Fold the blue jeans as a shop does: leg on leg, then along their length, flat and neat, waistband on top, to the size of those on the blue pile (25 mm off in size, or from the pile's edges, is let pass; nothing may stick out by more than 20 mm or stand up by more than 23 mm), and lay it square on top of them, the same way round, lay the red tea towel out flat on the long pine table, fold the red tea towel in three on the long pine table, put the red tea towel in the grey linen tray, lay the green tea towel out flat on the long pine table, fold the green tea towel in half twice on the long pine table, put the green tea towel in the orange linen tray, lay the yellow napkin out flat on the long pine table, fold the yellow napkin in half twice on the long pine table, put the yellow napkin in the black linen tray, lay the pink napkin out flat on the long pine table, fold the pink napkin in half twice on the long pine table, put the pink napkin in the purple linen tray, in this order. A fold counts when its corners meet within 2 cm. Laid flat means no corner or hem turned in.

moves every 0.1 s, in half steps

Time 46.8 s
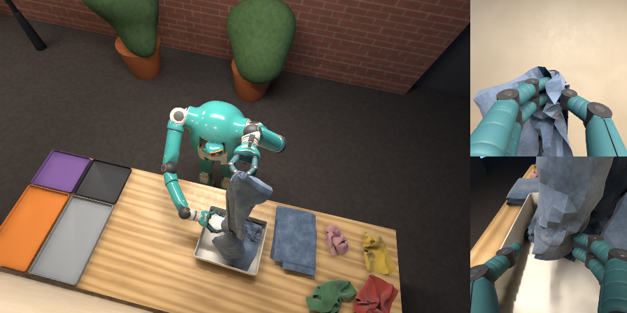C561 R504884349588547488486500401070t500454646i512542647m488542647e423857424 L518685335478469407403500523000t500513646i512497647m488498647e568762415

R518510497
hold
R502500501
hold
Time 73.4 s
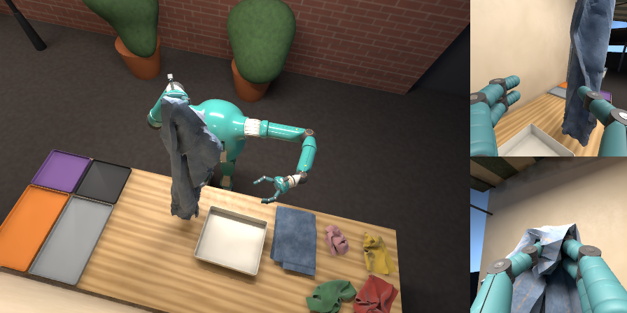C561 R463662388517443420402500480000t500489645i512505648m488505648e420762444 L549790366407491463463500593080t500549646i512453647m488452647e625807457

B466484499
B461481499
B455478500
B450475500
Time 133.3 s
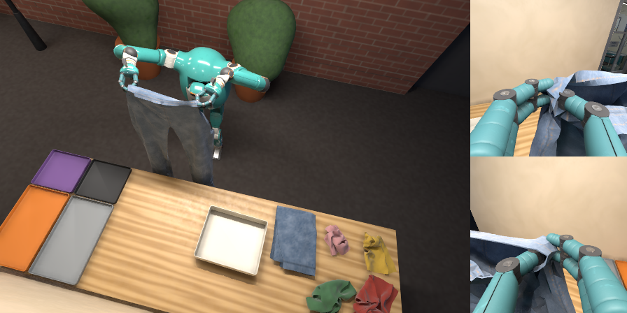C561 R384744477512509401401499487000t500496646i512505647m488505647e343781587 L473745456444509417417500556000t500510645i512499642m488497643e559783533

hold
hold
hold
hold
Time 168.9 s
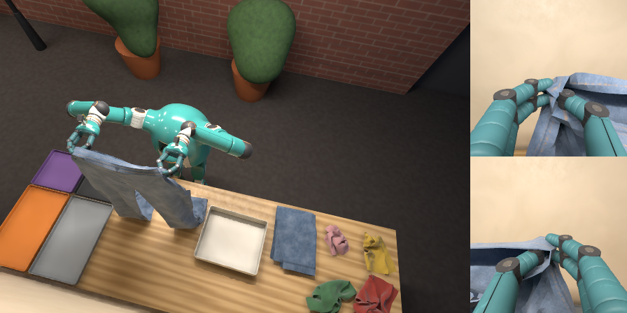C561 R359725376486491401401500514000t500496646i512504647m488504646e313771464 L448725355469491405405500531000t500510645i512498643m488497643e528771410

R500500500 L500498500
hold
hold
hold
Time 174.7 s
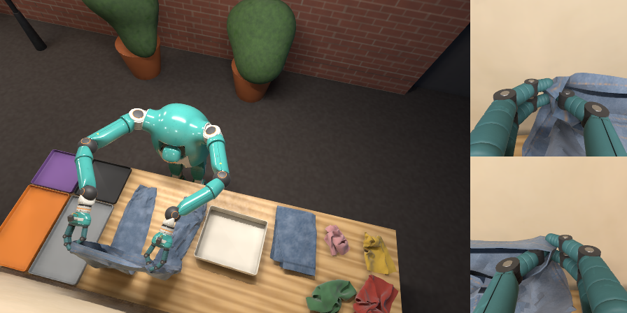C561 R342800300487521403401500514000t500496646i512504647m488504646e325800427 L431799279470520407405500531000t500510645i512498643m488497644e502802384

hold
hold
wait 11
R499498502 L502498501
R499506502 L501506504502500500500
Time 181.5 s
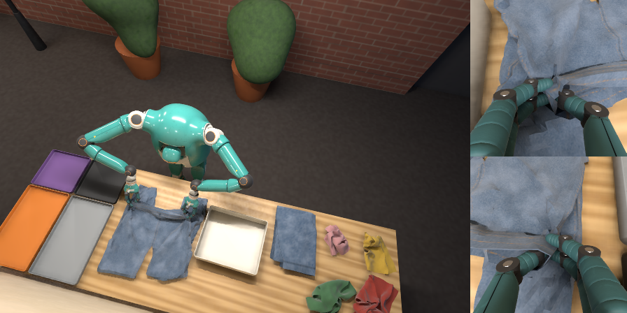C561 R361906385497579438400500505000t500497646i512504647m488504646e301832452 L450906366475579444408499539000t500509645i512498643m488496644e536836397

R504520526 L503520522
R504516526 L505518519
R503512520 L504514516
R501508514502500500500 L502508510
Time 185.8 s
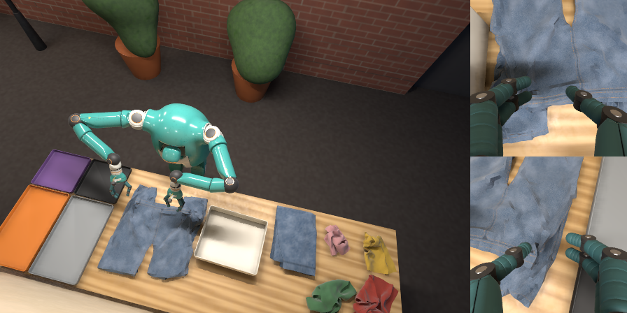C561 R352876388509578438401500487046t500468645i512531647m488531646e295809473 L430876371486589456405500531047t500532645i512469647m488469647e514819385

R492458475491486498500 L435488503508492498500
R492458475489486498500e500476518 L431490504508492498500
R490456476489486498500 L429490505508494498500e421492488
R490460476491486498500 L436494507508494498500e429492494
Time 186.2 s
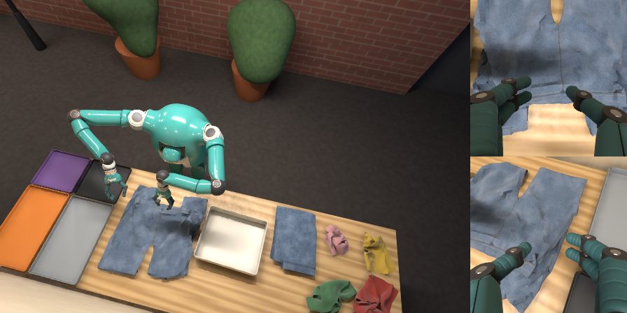C561 R350866383516573434403500476046t500468645i512531647m488531646e295804476 L415874372490592461403500525047t500532645i512469647m488469647e496819381

R492464477491488498500 L444494507506494499500
R496478482494492499500 L459502508
R497484488496496499500 L470500505502498500500
R501492494
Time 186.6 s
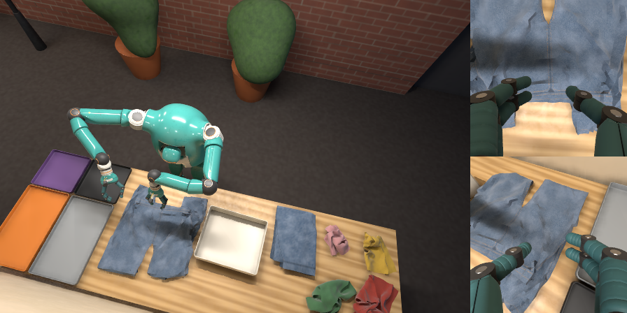C561 R349862379520571432404500471046t500468645i512531647m488531646e295803478 L407874373492593464403500523047t500532645i512469647m488469647e485818380

L495500503
R500500500 L500500500500500502500
hold
L500500500t500504500i500496500m500495500
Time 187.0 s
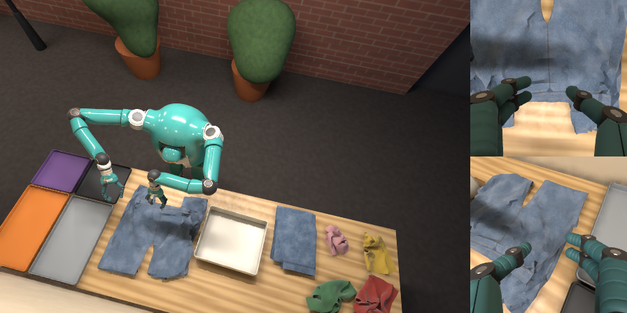C561 R349862379520571432404500471046t500468645i512531647m488531646e295802478 L407874374491593464403500523047t500532645i512469647m488469647e485819380

L499510506504500499500t500510500i500490500m500490500
L500522510508500498500i500491500
L499540515514500497500
L500552518518500496500
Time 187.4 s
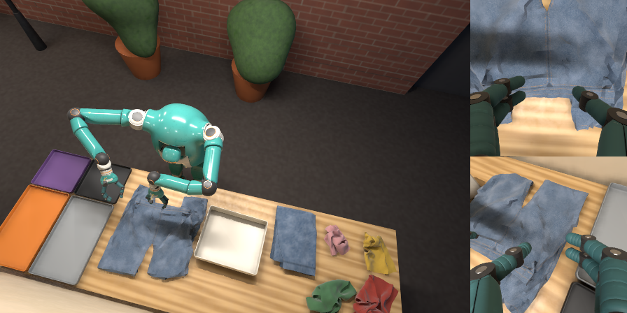C561 R349862379520571432404500471046t500468645i512531647m488531646e295802478 L407880376493596471403500523065t500542645i512460647m488460647e485821380

L500558518519500495500
L502560516521500495500
L501560514521500495500
L501560512519500495500
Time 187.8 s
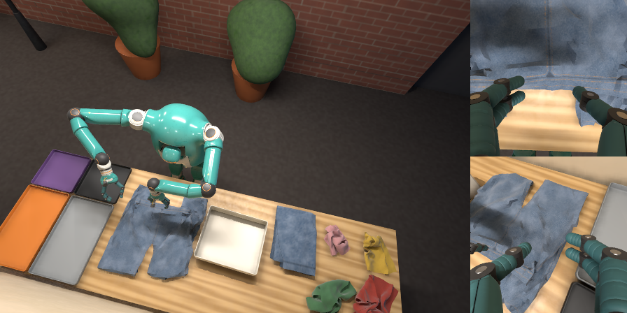C561 R349862379520571432404500471046t500468645i512531647m488531646e295802478 L407893380497599486403500523066t500542645i512459647m488459647e483830381

L498560511518500496500
L500560508516500496500
L501560506514500497500
L503556505510500498500
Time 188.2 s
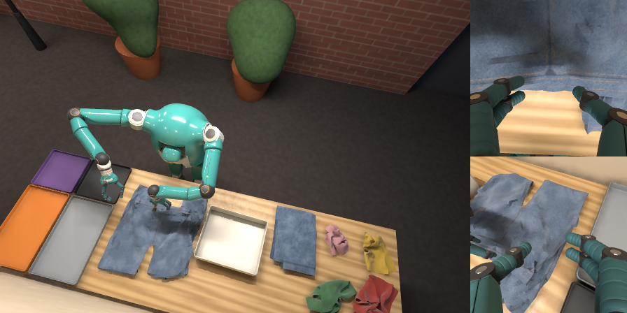C561 R349862379520571432404500471046t500468645i512531647m488531646e295802478 L407906382500600498403500522066t500542645i512459647m488459647e482838382

L503544503506500499500
L502530501504500501500
L502516500
hold
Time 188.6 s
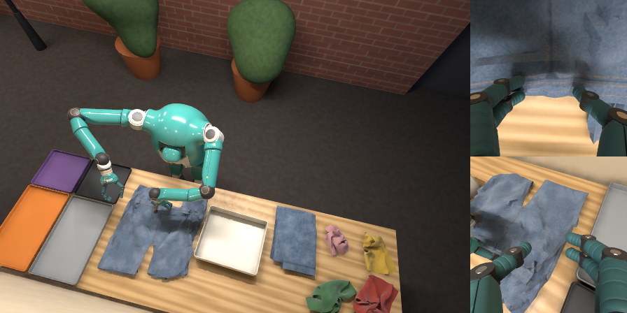C561 R349862379520571432404500471046t500468645i512531647m488531646e295802478 L408912382499600500403499522066t500542645i512459647m488459647e482842383

L500500500
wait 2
L500502500
L500504500
L500506500
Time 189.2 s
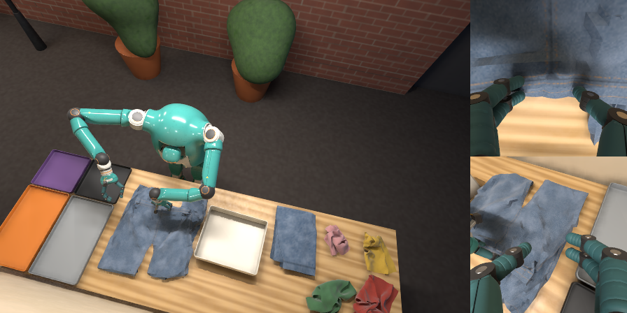C561 R349862379520571432404500471046t500468645i512531647m488531646e295802478 L408912382499600500403499522066t500542645i512459647m488459647e482842383

L500506500
L500506500
L500504500
L500504500
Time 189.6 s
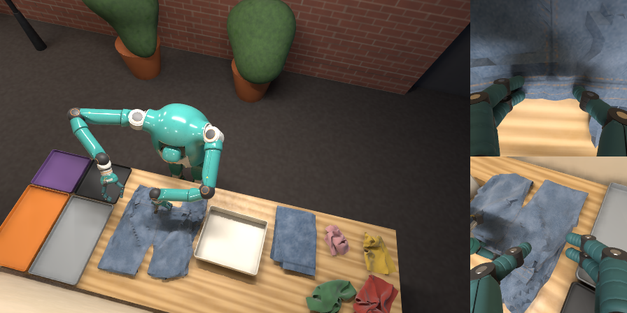C561 R349862379520571432404500471046t500468645i512531647m488531646e295802478 L408914382499600500403499522066t500542645i512459647m488459647e482843383

L500506500
L500506500
L500506500
L500506500
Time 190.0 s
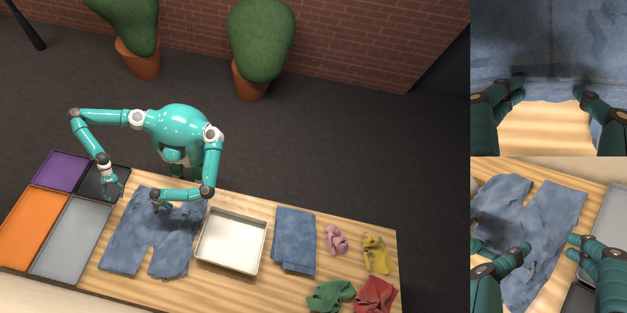C561 R349862379520571432404500471046t500468645i512531647m488531646e295802478 L408915382499600500403499522066t500542645i512459646m488459647e481843384

L500506500
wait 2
Lt500495500i500505500m500505500
hold
Lt500495500i500505500
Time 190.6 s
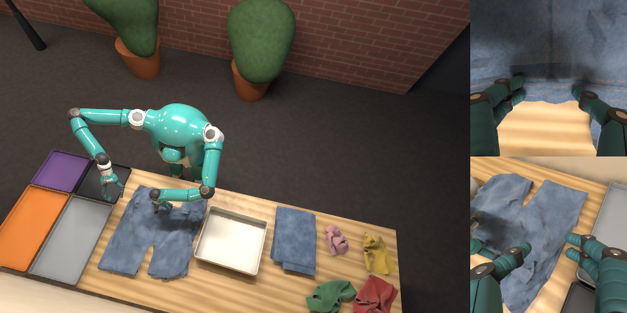C561 R349862379520571432404500471046t500468645i512531647m488531646e295803478 L408915382500600500403500522062t500540645i512461646m488461647e481843384

Lt500495500i500505500m500505500
Lt500495500i500505500m500505500
Lt500495500i500505500m500505500
Lt500495500i500505500m500505500
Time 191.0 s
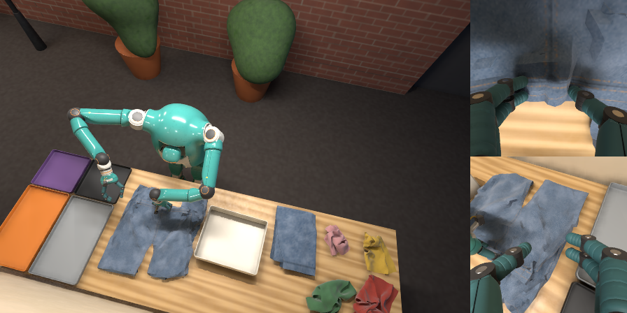C561 R349862379520571432404500471046t500468645i512531647m488531646e295803478 L408915382500600500403500522054t500535645i512465646m488464646e481843384

Lt500495500i500505500m500505500
Lt500495500i500505500m500505500
Lt500495500i500505500m500505500
Lt500495500i500505500m500505500
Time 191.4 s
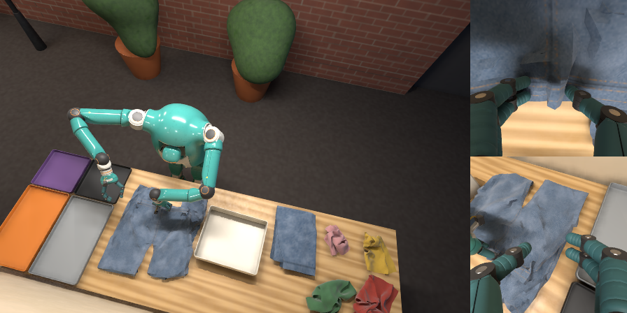C561 R349862379520571432404500471046t500468645i512531647m488531646e295803478 L408915382500600500403500522046t500531646i512468646m488468646e481843384

L500506502t500495500i500505500m500505500
Lt500495500i500505500m500505500
Lt500495500i500505500m500505500
L500504500t500495500i500505500m500505500
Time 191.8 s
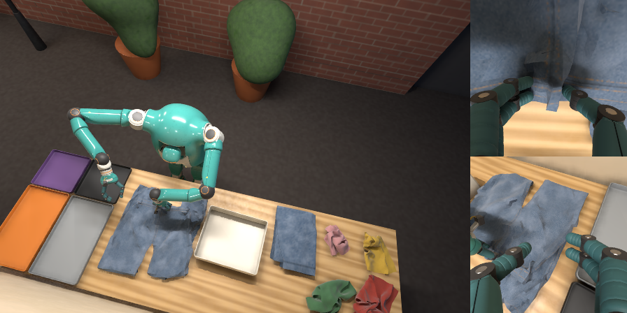C561 R349862379520571432404500471046t500468645i512531647m488531646e295802478 L407915382499600500403499522038t500527646i512472646m488472646e481843384

Lt500494500i500505500m500505500
L500506500t500494500i500505500m500505500
Lt500494499i500505500m500505500
Lt500494499i500505500m500505500
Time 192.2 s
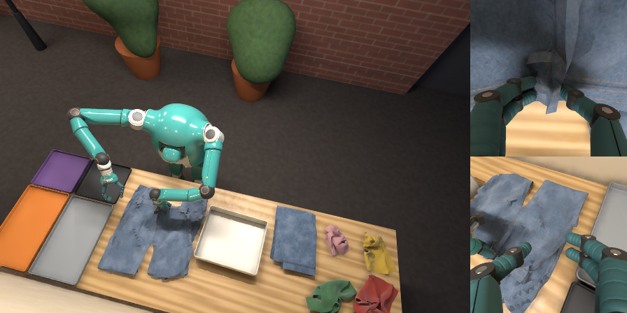C561 R349862379520571432404500471046t500468645i512531647m488531646e295802478 L407915382499600500403499522029t500522646i512476647m488476647e481843384

L502504501t500494499i500505500m500505500
Li500505500m500505500
L500506502t500495500i500505500m500505500
Lt500495500i500505500m500505500
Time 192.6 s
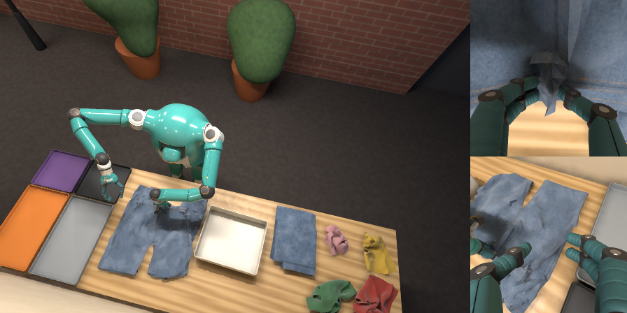C561 R349862379520571432404500471046t500468645i512531647m488531646e295803478 L407915382499600500403499522021t500518646i512479647m488480647e481843384

Lt500495500i500506500m500505500
Lt500494500i500506500m500505500
Lt500494500i500506500m500505500
Lt500494500i500506500m500506500
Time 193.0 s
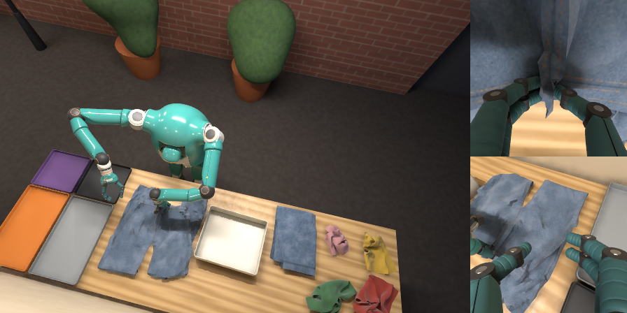C561 R349862379520571432404500471046t500468645i512531647m488531646e295802478 L407915382499600500403499522012t500513646i512484647m488485647e481843384

L502504500t500493499i500507499
Lt500498499i500507499m500506499
Li500507499m500506499
L500506502i500507499m500506499
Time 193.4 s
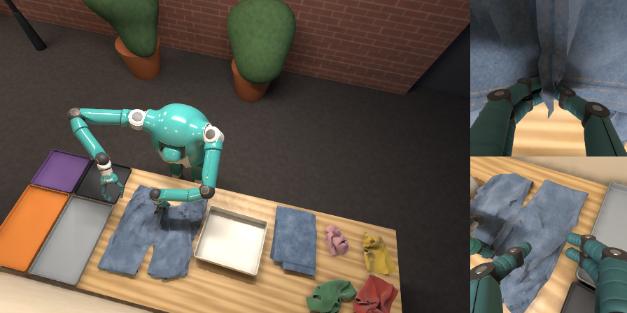C561 R349862379520571432404500471046t500468645i512531647m488531646e295803478 L408915382499600500403499522006t500512646i512488647m488490647e481843384

Li500507499m500505500
Li500502499m500505500
Lm500506499
Lm500507499
L500504500m500504499
Lt500489495i500508497m500508496
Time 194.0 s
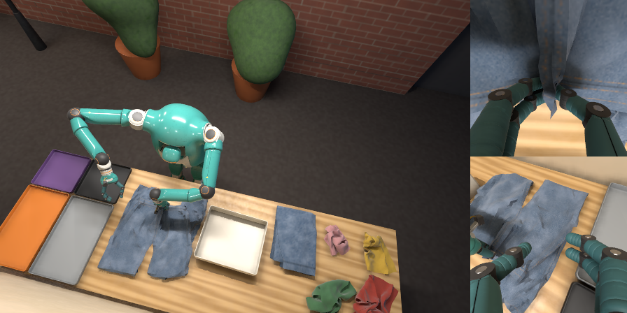C561 R349862379520571432404500471046t500468645i512531647m488531646e295802478 L408914382499600500403499522005t500513646i512489647m488494648e481843384

Lt500480490i500516493m500515492
Lt500473485i500521490m500521489
Lm500520489
L500504502
hold
L500500500
L500490500
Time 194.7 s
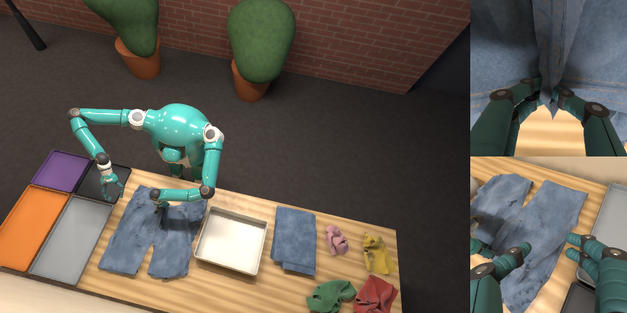C561 R349862379520571432404500471046t500468645i512531647m488531646e295802478 L407914382499600500403499522000t500509645i512491646m488495646e481843384

L499476496498500499500
L497460495494500499500
L496444493492502502500
L498432490492502502500
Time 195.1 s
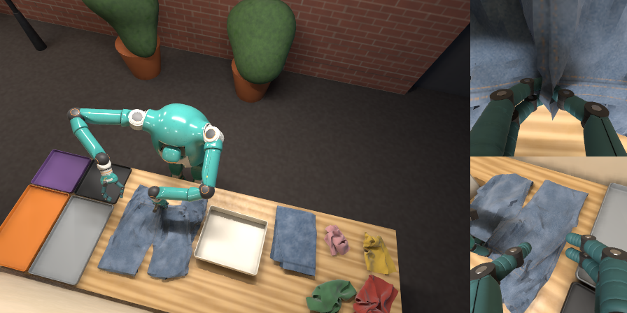C561 R349862379520571432404500471046t500468645i512531647m488531646e295802478 L407906381499600496403500523000t500509644i512491646m488495646e482838382

L497426488492500502500
L497426488492500502500
L497428486492500502500
L496430484492500502500
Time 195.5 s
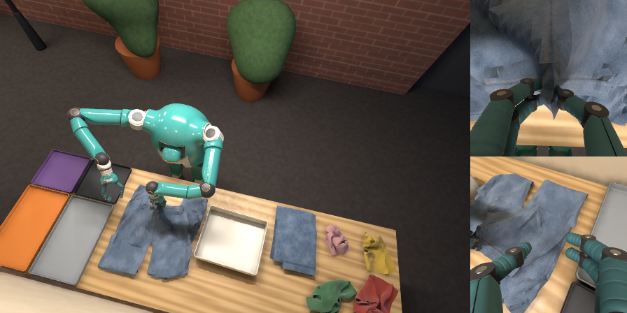C561 R349862379520571432404500471046t500468645i512531647m488531646e295802478 L406890378498600490403500523000t500508644i512491646m488495646e482829381

L496430482490500500500
L500430484488500501500
L501432485486500503500
L496434484486500503500
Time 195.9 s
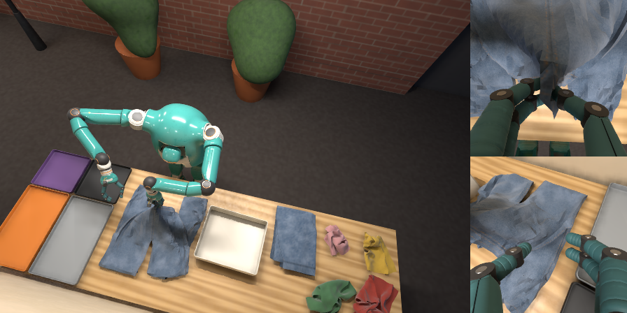C561 R349862379520571432404500471046t500468645i512531647m488531646e295802478 L406875374496598482403501523000t500508644i512491646m488495646e483820381

L493432481484500504500
L493430481484500504500
L494430483484500504500
L494430483486502503500
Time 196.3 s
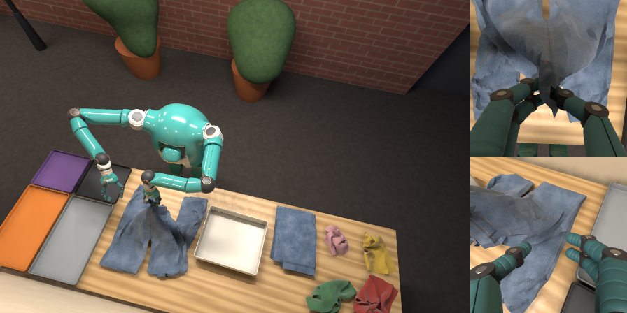C561 R349862379520571432404500471046t500468645i512531647m488531646e295802478 L405860370494595471403500523000t500508644i512491646m488495646e482811381

L495430479486502503500
L492430475484500504500
L492430473484500504500
L492432473484500504500
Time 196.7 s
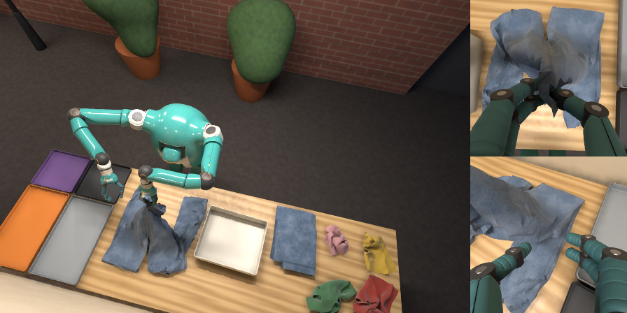C561 R349862379520571432404500471046t500468645i512531647m488531646e295802478 L403845365491592461403501524000t500508644i512491646m488495646e482803382

L494432473484500504500
L494432475484500504500
L495432470484500504500
L495432468484500504500
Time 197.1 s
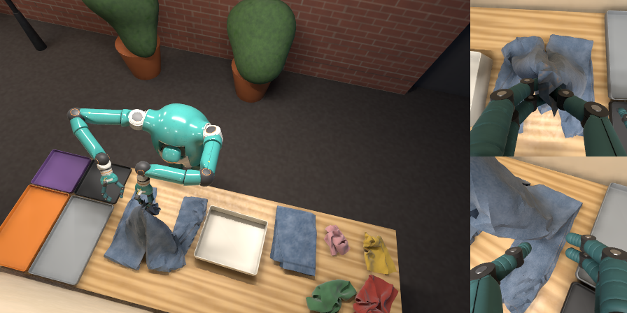C561 R349862379520571432404500471046t500468645i512531647m488531646e295802478 L402831358489587451403501523000t500508644i512491646m488495646e481796384

L496432466484500504500
L496432466484500504500t500478487
L496438468485500506500
L494448475487500505500
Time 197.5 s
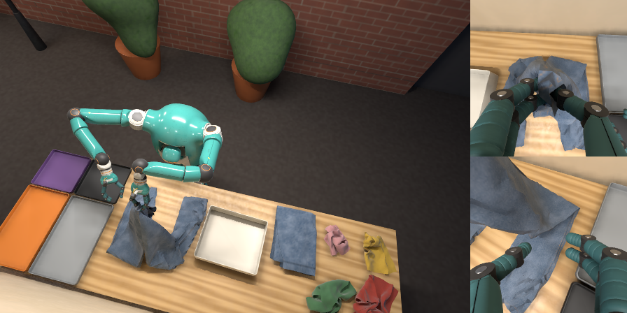C561 R349862379520571432404500471046t500468645i512531647m488531646e295802478 L401817351487581443403500523000t500508644i512491646m488495646e480789387

L495460481488500503500
L495472487492500502500
L498484492494500501500
L500492498
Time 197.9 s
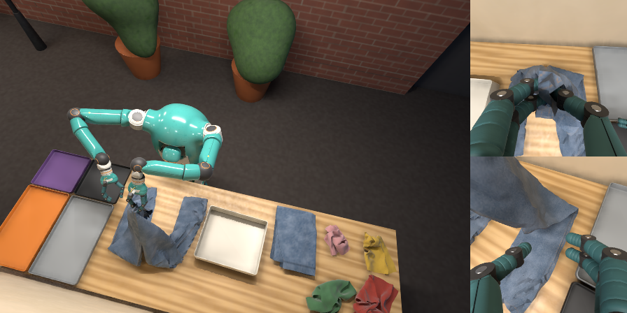C561 R349862379520571432404500471046t500468645i512531647m488531646e295802478 L400810347486577438403500523000t500508644i512491646m488495646e480787388

hold
hold
hold
hold
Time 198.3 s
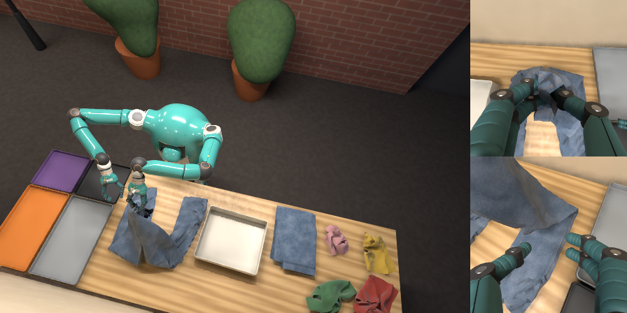C561 R349862379520571432404500471046t500468645i512531647m488531646e295802478 L400810347485577438403500523000t500508644i512491646m488495646e480787388

hold
hold
hold
E500491
